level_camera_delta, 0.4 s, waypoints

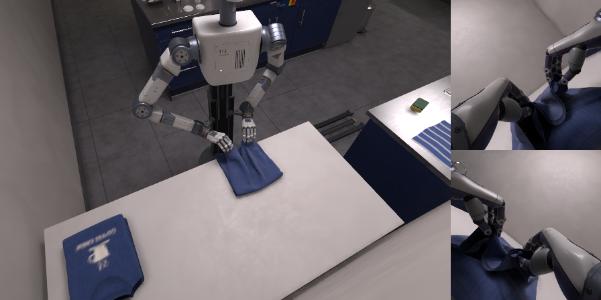R 23 1099 810, 63 64 -44, 53 -77 -37, 4, tips 16 38 124, 21 57 126, 4 57 125, -12 51 122, -27 53 109. L 114 1101 858, 0 64 -77, 0 77 64, 0, tips 14 -39 125, 20 -53 126, 3 -51 126, -12 -47 121, -28 -49 110. Base. Camera 1183, 0 81 59, 100 0 0

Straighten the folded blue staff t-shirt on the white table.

R497510501499500497496t501513495i500491497m500497499r500500500l500500500 L503510503498500500500t502481493i500512495m501506497r500500500l500499500 B500500500
